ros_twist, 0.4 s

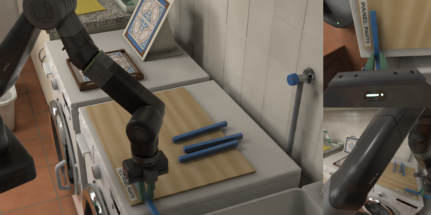R 346 -469 42, 0 1 -100, 98 -21 0, 14. Base. Camera -176 -1273 928, 49 69 -54, 81 -59 -1

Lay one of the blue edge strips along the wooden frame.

twist: {linear: {x: 0.036, y: 0.150, z: 0.098}, angular: {x: 0.00, y: 0.00, z: 0.00}}
gripper: {position: 0.000}
cmd_vel: {linear: {x: 0.000, y: 0.000}, angular: {z: 0.000}}
